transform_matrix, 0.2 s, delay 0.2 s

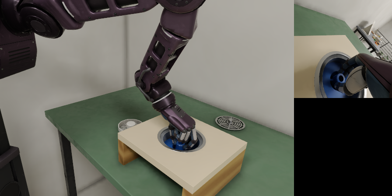R 133 -481 83, 1 0 -100, -23 -97 0, 18, tips 12 23 104, 20 53 105, 4 54 105, -8 36 47, -18 35 43. Base. Camera -388 -506 437, 89 22 -40, 25 -97 3
matrix: 0.974 -0.227 0.006 0.133 -0.227 -0.974 -0.003 -0.481 0.007 0.001 -1.000 0.083; gripper: 0.018; thumb: 0.012 0.023 0.104; index: 0.020 0.053 0.105; middle: 0.004 0.054 0.105; ring: -0.008 0.036 0.047; little: -0.018 0.035 0.043
base: 0.000 0.000 0.000

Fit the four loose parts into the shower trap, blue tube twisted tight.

matrix: 0.800 -0.599 0.007 0.133 -0.599 -0.801 -0.004 -0.482 0.008 0.000 -1.000 0.082; gripper: 0.002; thumb: 0.016 0.052 0.092; index: 0.018 0.039 0.100; middle: 0.004 0.041 0.100; ring: -0.008 0.035 0.047
